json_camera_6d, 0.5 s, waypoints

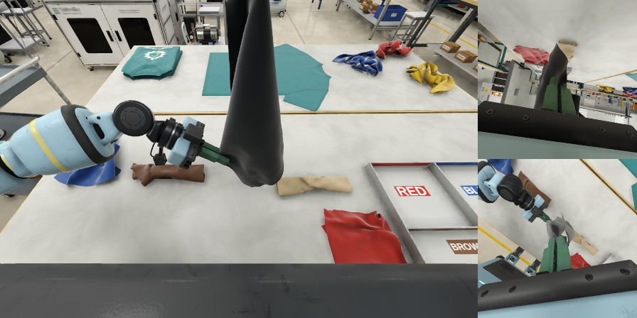R 15 -218 206, -17 46 87, 61 -65 46, 2. L -38 -1 465, 83 39 39, 8 -79 61, 3. Base. Head 0 52. Camera 1359, 0 -62 -79
{"right": {"position": [0.015, -0.218, 0.206], "rotation": [-0.775, -0.609, 0.169, 0.608, -0.647, 0.461], "gripper": 0.002}, "left": {"position": [-0.038, -0.001, 0.465], "rotation": [-0.547, 0.478, 0.687, 0.081, -0.787, 0.612], "gripper": 0.003}, "base": [0.000, 0.000, 0.000], "head": [0.000, 0.908]}

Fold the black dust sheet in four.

{"right": {"position": [0.016, -0.218, 0.206], "rotation": [-0.775, -0.608, 0.169, 0.608, -0.647, 0.461], "gripper": 0.005}, "left": {"position": [-0.038, -0.001, 0.465], "rotation": [-0.546, 0.478, 0.688, 0.081, -0.787, 0.611], "gripper": 0.001}, "base": [0.000, 0.000, 0.000], "head": [-0.001, 0.907]}
